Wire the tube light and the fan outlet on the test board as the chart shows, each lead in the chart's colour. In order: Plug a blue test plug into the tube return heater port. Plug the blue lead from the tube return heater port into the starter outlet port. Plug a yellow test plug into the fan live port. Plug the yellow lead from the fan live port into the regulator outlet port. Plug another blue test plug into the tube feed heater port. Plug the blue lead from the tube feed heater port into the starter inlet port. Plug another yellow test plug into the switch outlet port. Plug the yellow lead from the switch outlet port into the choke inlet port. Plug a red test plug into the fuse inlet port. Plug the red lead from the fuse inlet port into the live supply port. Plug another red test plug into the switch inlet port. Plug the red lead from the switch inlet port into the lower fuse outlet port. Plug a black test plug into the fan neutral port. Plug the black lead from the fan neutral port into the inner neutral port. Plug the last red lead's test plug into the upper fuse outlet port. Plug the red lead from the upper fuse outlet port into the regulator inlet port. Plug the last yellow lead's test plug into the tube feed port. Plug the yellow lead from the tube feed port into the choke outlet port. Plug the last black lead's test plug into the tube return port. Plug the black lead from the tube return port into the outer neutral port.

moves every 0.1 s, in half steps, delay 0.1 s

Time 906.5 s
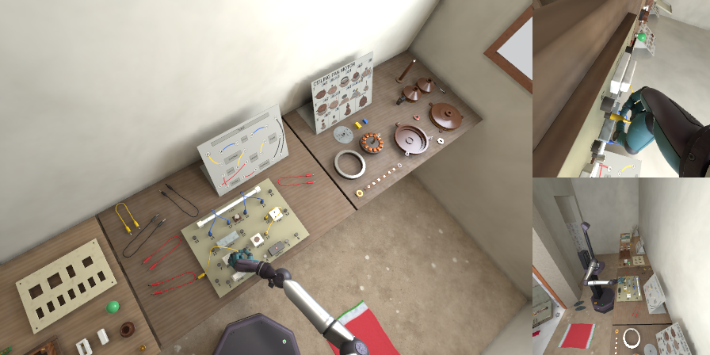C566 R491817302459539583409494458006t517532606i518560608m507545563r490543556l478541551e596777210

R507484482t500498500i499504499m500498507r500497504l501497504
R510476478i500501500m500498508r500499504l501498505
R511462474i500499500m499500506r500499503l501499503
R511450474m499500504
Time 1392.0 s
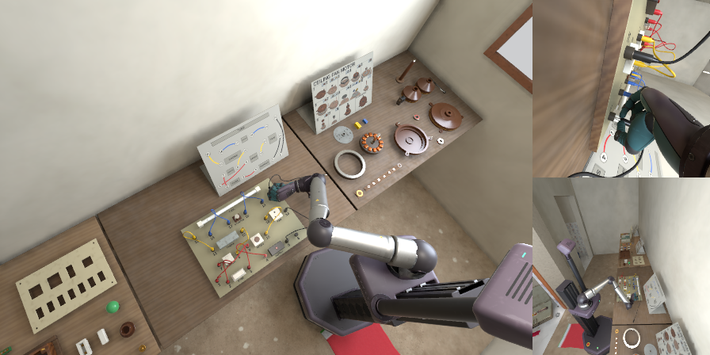C566 R526820375423544546448498414000t516535607i519554607m507545563r490543556l478542550e565744306

hold
hold
hold
Ri503484492
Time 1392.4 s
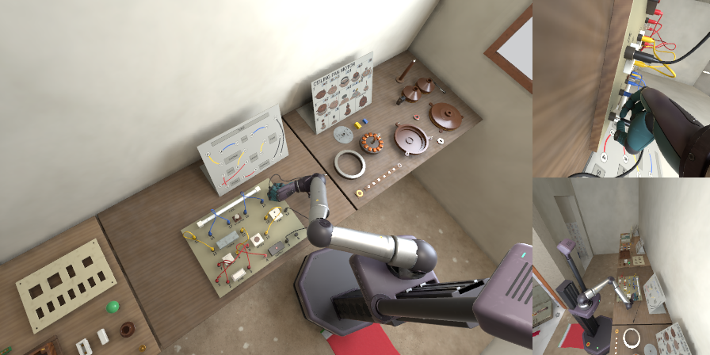C566 R526820375423544546448498414000t516535607i519554606m507545563r490543556l478542550e565744306

hold
hold
hold
hold
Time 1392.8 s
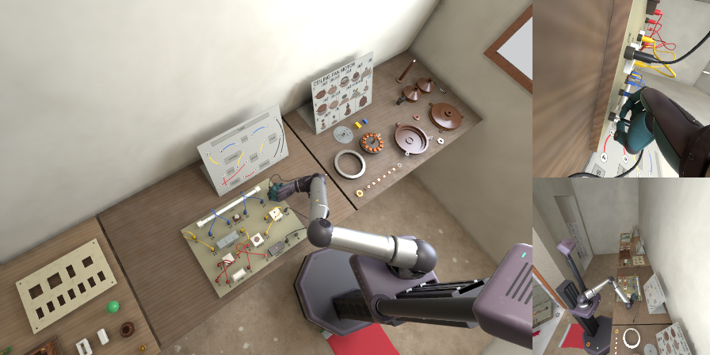C566 R526820375423544546448498414000t516535607i519554607m507545563r490543556l478542550e565744306

R503508501
R503504501
R504504498
R504504498t507522485i503485492
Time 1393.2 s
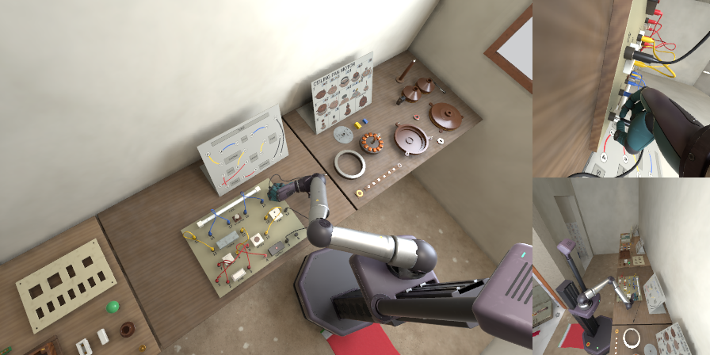C566 R526820375423545546448498414000t516535607i519554607m507545563r490543556l478542550e565744306

R506504498
R506502498
hold
hold
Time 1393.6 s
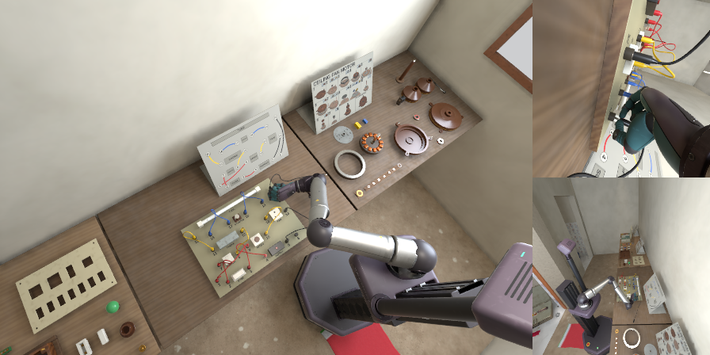C566 R527820375423545546448498415000t519534608i519554607m507545563r490543556l478542550e565743306

hold
hold
hold
R503504497
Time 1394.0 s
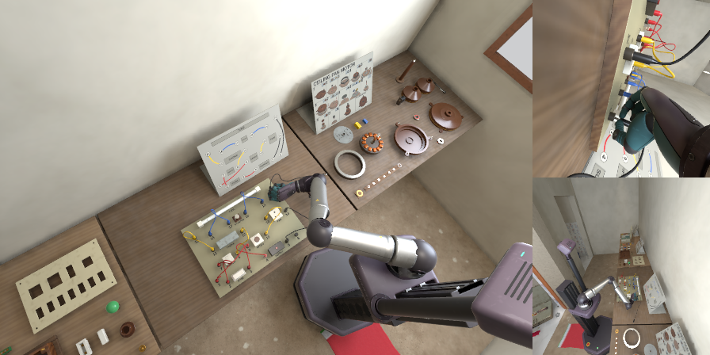C566 R527820375423545546448498414000t519534608i519554607m507545563r490543556l478542550e565743306

hold
Rt504522483
hold
hold
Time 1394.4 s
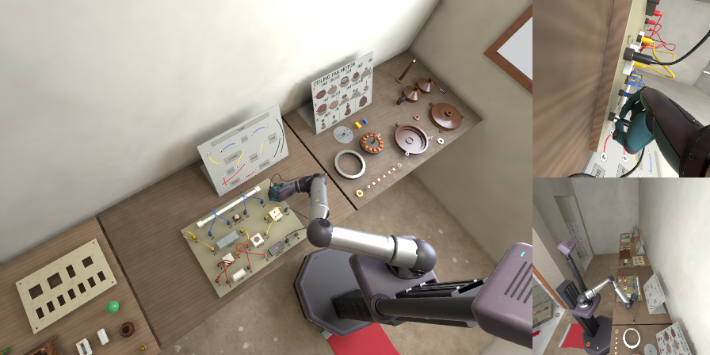C566 R527820375423544546448498415000t519534608i519554607m507545563r490543556l478542550e565743306

hold
hold
hold
hold
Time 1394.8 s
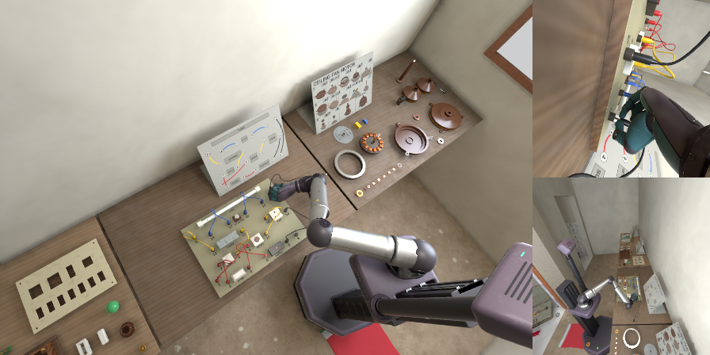C566 R527820375423544546448498415000t519535608i519554607m507545563r490543556l478542550e565743306

hold
hold
hold
Ri503486493
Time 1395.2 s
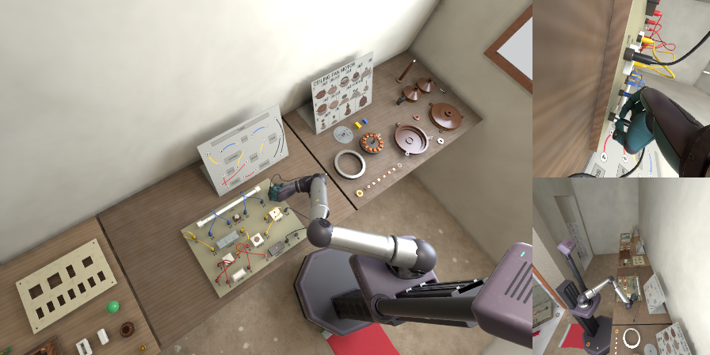C566 R527820375423544546448498415000t519535608i519554607m507545563r490543556l478542550e565743306

hold
hold
hold
R504502498
